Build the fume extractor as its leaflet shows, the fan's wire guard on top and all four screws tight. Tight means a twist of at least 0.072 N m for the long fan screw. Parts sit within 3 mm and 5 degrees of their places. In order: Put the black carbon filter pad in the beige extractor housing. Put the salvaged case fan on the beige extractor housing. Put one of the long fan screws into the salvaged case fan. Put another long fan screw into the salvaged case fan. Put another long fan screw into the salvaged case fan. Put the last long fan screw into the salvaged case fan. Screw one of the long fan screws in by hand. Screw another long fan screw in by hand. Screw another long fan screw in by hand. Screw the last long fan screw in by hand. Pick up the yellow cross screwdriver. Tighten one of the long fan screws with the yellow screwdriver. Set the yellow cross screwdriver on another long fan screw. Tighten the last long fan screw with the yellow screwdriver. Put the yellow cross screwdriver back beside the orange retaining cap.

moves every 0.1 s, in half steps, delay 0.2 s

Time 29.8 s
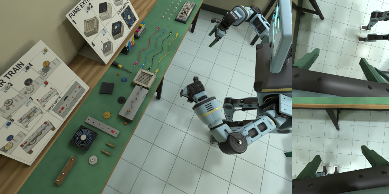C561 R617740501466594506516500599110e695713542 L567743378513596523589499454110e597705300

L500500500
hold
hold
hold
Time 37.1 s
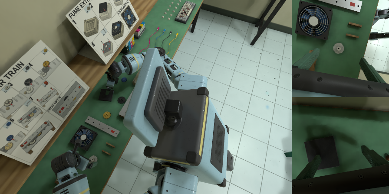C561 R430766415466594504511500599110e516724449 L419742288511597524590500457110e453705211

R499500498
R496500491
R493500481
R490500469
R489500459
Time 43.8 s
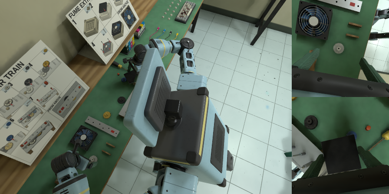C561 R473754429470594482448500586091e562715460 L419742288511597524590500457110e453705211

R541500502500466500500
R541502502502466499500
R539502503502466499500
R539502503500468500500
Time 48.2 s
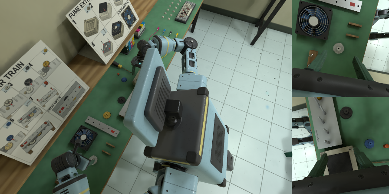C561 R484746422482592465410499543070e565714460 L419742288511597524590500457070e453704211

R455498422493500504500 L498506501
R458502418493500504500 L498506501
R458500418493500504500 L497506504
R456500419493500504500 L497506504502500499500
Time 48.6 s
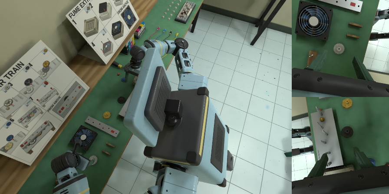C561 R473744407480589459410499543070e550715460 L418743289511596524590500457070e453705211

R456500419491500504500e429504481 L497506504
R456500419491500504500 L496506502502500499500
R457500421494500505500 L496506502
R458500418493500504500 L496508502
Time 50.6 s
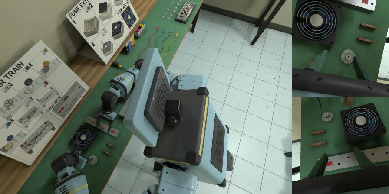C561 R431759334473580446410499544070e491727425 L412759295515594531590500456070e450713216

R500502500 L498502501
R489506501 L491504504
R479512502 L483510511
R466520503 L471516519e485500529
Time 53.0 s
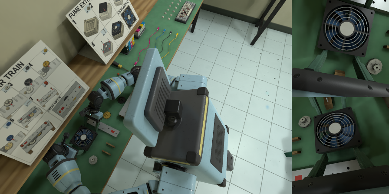C561 R409766338473580446410499544070e485730415 L394766306515594531590500456070e442716236

R497502495 L503500505
L504500507
R498500492
hold
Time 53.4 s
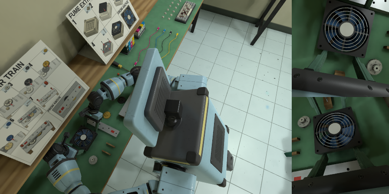C561 R409767338473580446410499544070e484731414 L394766307515594531590500456070e442716236

hold
R498496492 L504498509
L504496509
R500492491 L506494508
R500492491 L506494508
R501490488 L505492506
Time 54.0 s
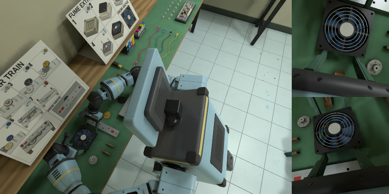C561 R409767338474580447410499544070e484730414 L394766307514594530590500457070e442715237

R501492488 L507492505
R501492488 L507494505
R502494490 L508496507
hold
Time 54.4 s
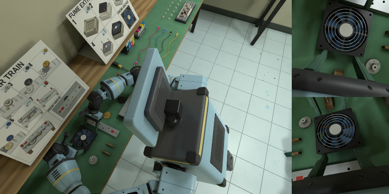C561 R409765338474580447410499544070e484730414 L395764306514594530590500457070e442715236

hold
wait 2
R498502492 L504504507
R498504492e499498498 L504508507
R498506492 L504510507
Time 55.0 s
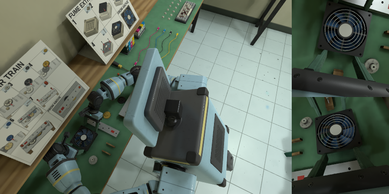C561 R410765337474580447410499544070e484730414 L395764306514594530590500457070e442715235

R498506492 L504508507
R498508492 L504508509
L504506509
R497502490 L505504511
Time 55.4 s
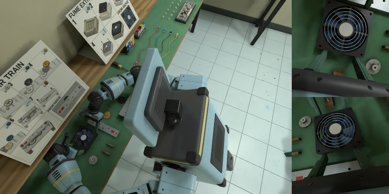C561 R410766337473580447410499544070e484729414 L395765306514594530590500457070e442715236

R497500486 L506502513
R497500484 L507502514
L508502516
R496498482 L509500518
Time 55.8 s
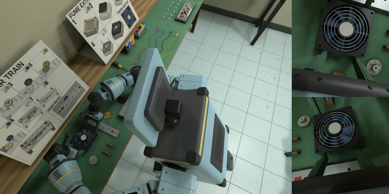C561 R409767337474581447410499544070e484730414 L395766306514594530590500457070e442716236

hold
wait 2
R498494483 L511496517
R498492483 L511494517
R497490481 L509492518
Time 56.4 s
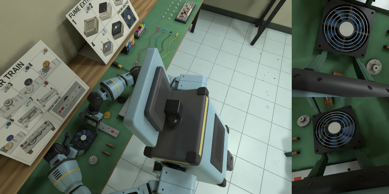C561 R409767337474581447410499543070e484730414 L395766306514595529590500457070e442716236

R497490481 L509492518
R497488481 L511492517
L511494517
R496492482
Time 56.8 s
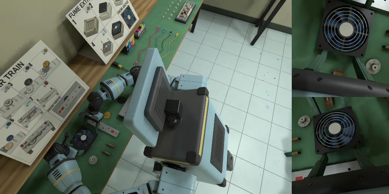C561 R409766337474581448410499544070e484729414 L395765306514595529590500457070e442715236

hold
L509498518
R498496483
hold
R498496483495500503470 L509498518505500497470
R500496487 L507498514
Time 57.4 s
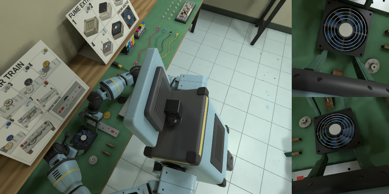C561 R409765337474581447410499544070e484729414 L395765306514595529590500457070e442715235

R500494491 L504498509
R504492498496500502500 L499496498
R506490508 L495496489
R507492514496504497500 L492496484501496497500
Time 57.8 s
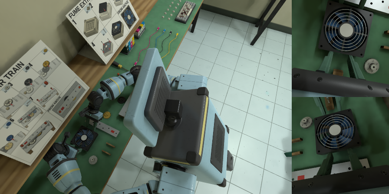C561 R410765337474580446410499543040e484729414 L395764306514594530590500457040e442715235

R505494515496510493500 L493498486500490496500e500492496
R504494509495518489500 L494496492499480489500
R502496504493524486500 L497498495497472486500
R500498500491528482500 L500498500497470484500
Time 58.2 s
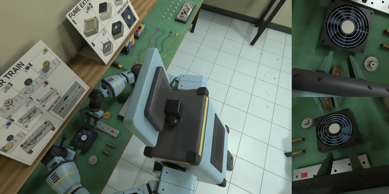C561 R411763340474580446411502546040e486729417 L394763304515594531591498459040e442715234

R499498498490530480500 L501498502497468484500
R499498498489530478500e497490499 L502498504497466484500
R499498498491530478500 L502500504496466482500
R499498498492530479500 L502500504497466481500
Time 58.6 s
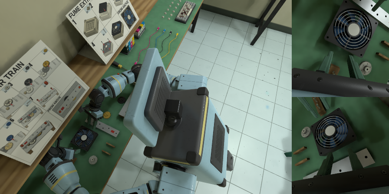C561 R411762340473580446423516562040e486729417 L394763303519593533597487480040e442714235

R499498498490530480500 L502498504498466483500
R499498498490530480500 L501498502497466484500
R500498500490532480500 L501498502496466482500e502494499
R500498500490532480500 L501498502496466482500
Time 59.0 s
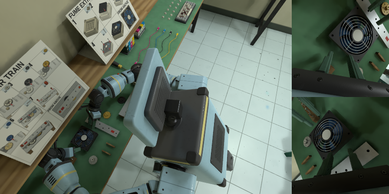C561 R411762339473580447443531576040e485727417 L394763304522591536596474506040e442715236

R500500500492530479500 L502496504497466484500
R499500498492530479500 L501498502497466484500
R498498496490530480500 L501498502497466481500
R499498498490530480500 L499498503497466481500
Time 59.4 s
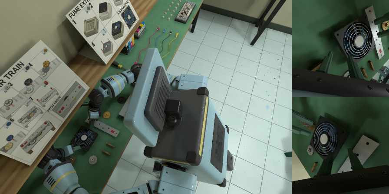C561 R411762339473581448471545584040e485727416 L395762305524589540586462534040e442714236

R501498497489530478500 L502498504497466484500
R499498498490530480500 L502498504497466484500
R499498498490530480500 L501498502496466482500
R499500498490530480500e497492499 L501498502496466482500e503494492
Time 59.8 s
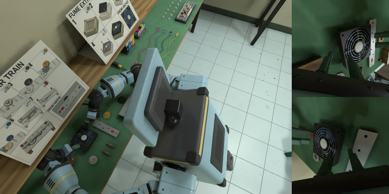C561 R411761339474581448494553585040e485727416 L395762305525587543571453552040e442715235

R499500498492530479500 L502498504497468484500
R499498498493528481500 L503498505497472486500
R497500495493522486500 L504502507498476487500
R493502490496514491500 L504504509500484491500
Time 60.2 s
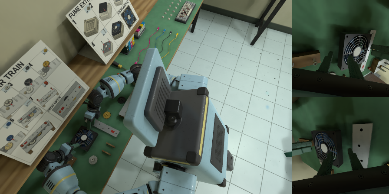C561 R411761339474582448521557579040e484726415 L395761306524585547550448569040e443714233

R491504487498506496500 L506504513500492496500
R491506482499502498500 L505506515
R492506484 L506506517
R491506487 L504504513
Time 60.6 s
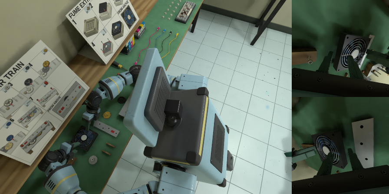C561 R409762336475582448535557574040e483726413 L396762308524584549536445575040e443715232

R493504490 L504502509
L503502505
hold
hold
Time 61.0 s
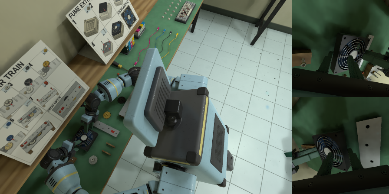C561 R408763334475582448535557574040e482726410 L397763311524584549537445575040e443715234

hold
R501498497
L503500501
R501500493 L504500505
R501500493 L504500505
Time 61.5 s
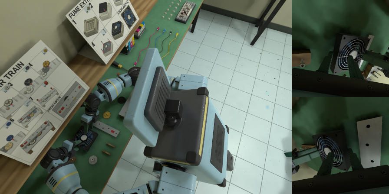C561 R408763333475582448535558574040e482726410 L397763311524584549537445575040e442716234

R501500493 L504500505
R499500494 L504500505
R497500495 L504500505
R497500495 L503500505
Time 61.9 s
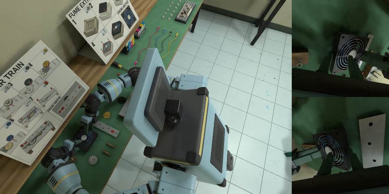C561 R408763332475582448535558574040e481726409 L398763312524584549537445575040e443716234

R496500493 L504500507
R496500493 L504500509
R497500490 L505500511
hold
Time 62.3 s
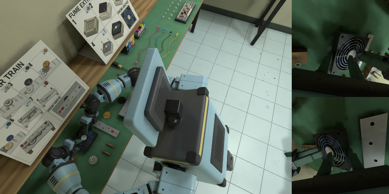C561 R408763331475582449536557574041e481726408 L398763312523584549537446576041e443716233

R497500490 L505500511
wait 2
R497498490 L505498511
R497496490
R497494490 L507494510
R499492489 L507492510
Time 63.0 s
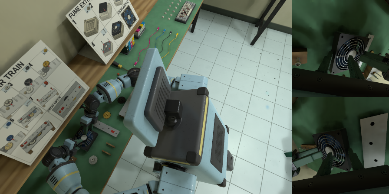C561 R407763331475583450536556575041e481726407 L398763312523585548537447576041e443715234

R499490489 L507492510
R500490491 L507492510e502492499
hold
R497494490 L507494510
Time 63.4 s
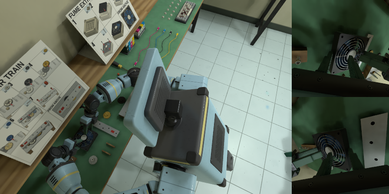C561 R408762331475583450536556575041e480725407 L398762312523585548537447576041e443715233

R497496490
hold
L505498511
hold
L507498510
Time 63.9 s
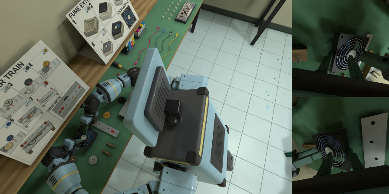C561 R408761331476583450536556575041e481725407 L398761312523585548537447576041e443713233

R504496489 L513498509
R511494486 L519496506
R519494484 L527496505
R524494481 L533494504
R526492481 L537494502
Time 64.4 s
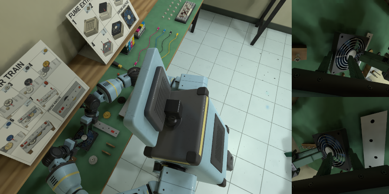C561 R409761331476583450536556575042e481725408 L400761312523585548537447576042e443713232

R528492480 L537492502
R528490480e503492512 L538492504
R529488481e503492512 L538490506
R529484481 L540486505504500498500
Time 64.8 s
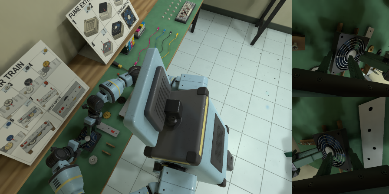C561 R415760329475583450536556575042e482725411 L406760310523585548537447576042e445713226

R529484481495498503500 L540484505
R530480483 L539482508505500497500
R530478483495496503500 L540480509e509490482
R531476485 L540478509505500497500
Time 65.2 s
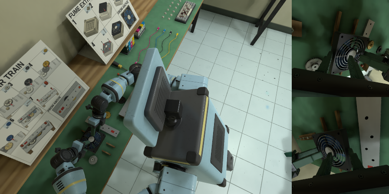C561 R421758327476583450536556575042e483723414 L412758308522585548536447577042e447712221

R529474486 L540476509
R530474488496496502500 L541478511505498497500
R529474490 L540476514
R529474495495496503500 L539474516504498498500
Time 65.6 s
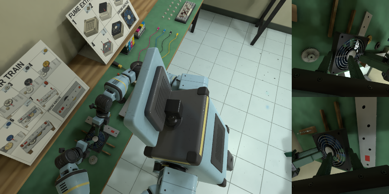C561 R428753327476583450535556575042e485721417 L419753308522585548536447577042e449709217

R526472498 L536470520
R524470504495496503500 L535470525505498497500
R523470506 L535472530
R523472511495496503500 L534474533505498497500
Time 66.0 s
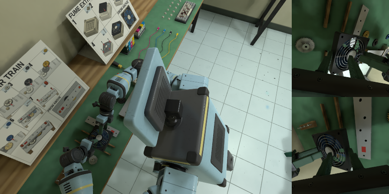C561 R434749328477583449533556576042e486719420 L425749308520585548534447578042e451707214

R523474515495496503500 L534474537e495482512
R523480520496494502500 L533478540505498497500
R522482523 L532482542505496497500
R523486524494496501500e524496531 L533488544
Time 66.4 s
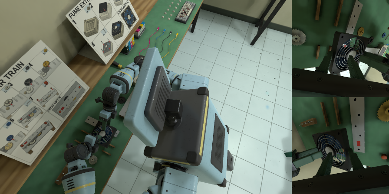C561 R440743333478583449531556577042e490717425 L432743313520585549532447578042e451704215

R522490527494494501500 L534490548504498498500
R523492529496494502500 L534492550504496498500
R522494532496494502500 L534494550505496497500
R522496532495494503500 L534498550505496497500
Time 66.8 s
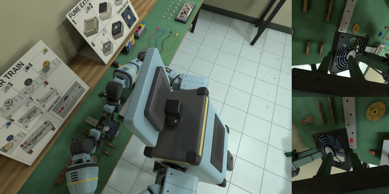C561 R444740339480583448530556577042e495716432 L437740319519585550530447579042e449702219

R522498532495494503500 L534498552506496499500e490488529
R522498532 L534498552504496500500
R522498532496496500500 L534498550504496498500
R522498532496494500500 L534496552505496497500
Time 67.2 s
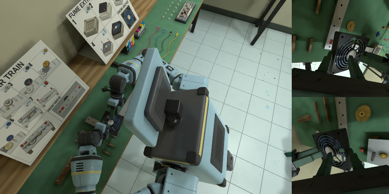C561 R449739348481583447526556579042e501717439 L443740328517585550527447580042e447699225

R522498532495494503500 L534498552
R525498532495494503500 L534496552506498499500
R524498531 L534496550506496499500
R518498523496496502500e532498520 L528496544e495486536
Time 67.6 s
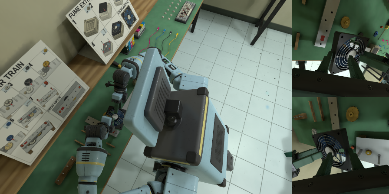C561 R455739358484583447524556580042e509718445 L449739337515585551524447581042e445697233

R513498514 L521498534505498497500
R505498502 L513498522
hold
hold
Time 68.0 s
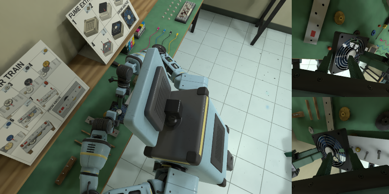C561 R460739365485583447521556580042e516718449 L454739345514585551522447582042e444693239

hold
B500499500
B500498499
B499496498
B499494498
